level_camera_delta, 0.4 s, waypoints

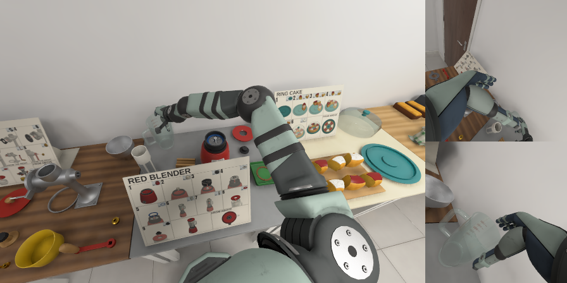R -233 486 550, -23 94 25, -62 -34 71, 81, tips 13 -11 103, 18 89 104, 3 89 105, -11 89 103. L -440 15 180, 41 33 85, 90 -32 -31, 81, tips 13 10 103, 18 -89 104, 3 -89 105, -11 -90 102. Base. Head -28 49. Camera 708, 0 75 66, 100 0 0

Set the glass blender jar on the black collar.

R500515500500500500497t499508501i500494501m500497500r500497499 L500500500500500500500 B500500500 E500500
